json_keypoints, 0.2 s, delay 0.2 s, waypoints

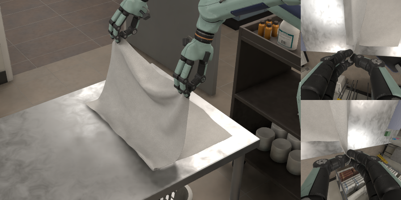R 900 -209 293, 50 24 -84, 57 64 52, 0, tips 0 -13 174, 15 -2 176, -15 2 178. L 600 98 278, 25 24 -94, -67 -66 -35, 0, tips 0 9 176, 15 -3 178, -15 -2 178. Camera 483 1478 1191, 14 -81 -57, -99 -17 0
{"right": {"points": [840.5, -237.3, 392.7, 894.4, -215.3, 287.3, 905.8, -202.5, 297.7], "thumb": [0.0, -13.3, 174.0], "index": [15.2, -2.0, 175.6], "middle": [-15.2, 1.6, 177.6]}, "left": {"points": [569.7, 69.5, 390.5, 592.8, 91.8, 274.4, 606.2, 104.9, 281.3], "thumb": [0.0, 8.5, 175.9], "index": [15.2, -2.8, 178.1], "middle": [-15.2, -1.5, 177.6]}}

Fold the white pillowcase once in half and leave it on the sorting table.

{"right": {"points": [851.2, -224.5, 404.2, 905.1, -202.5, 298.8, 916.5, -189.8, 309.1], "thumb": [0.0, 4.3, 165.3], "index": [15.2, -14.4, 168.6], "middle": [-15.2, -15.4, 168.6]}, "left": {"points": [587.3, 83.5, 408.8, 608.7, 106.1, 292.5, 622.1, 119.3, 299.2], "thumb": [0.0, -14.2, 163.1], "index": [15.2, 15.8, 167.6], "middle": [-15.2, 16.2, 168.2]}}
